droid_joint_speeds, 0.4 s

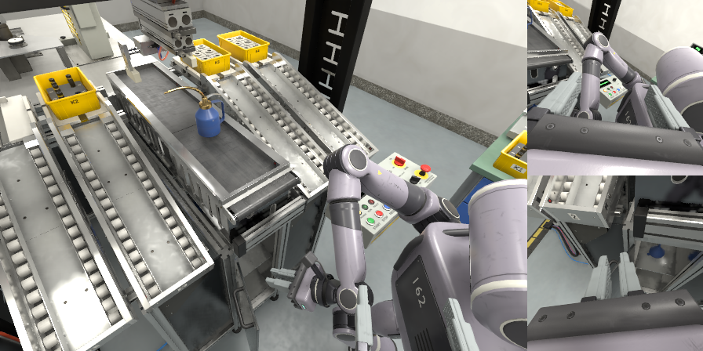R joints 119 7 -113 117 -117 99 128, 459 -83 903, 79 -34 -51, -37 -93 4, 17. L joints 80 31 -19 111 -56 71 6, 294 75 1211, -15 -98 -13, -98 13 17, 94. Torso joints 221. Camera 473 218 1568, 5 -71 -70, -99 -10 2

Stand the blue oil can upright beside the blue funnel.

[0.39, 0.51, 0.20, -0.01, 0.25, -0.04, -0.60, 0.82, -0.01, 0.00, 0.00, 0.01, 0.00, 0.00, 0.00, 0.00, 0.004]
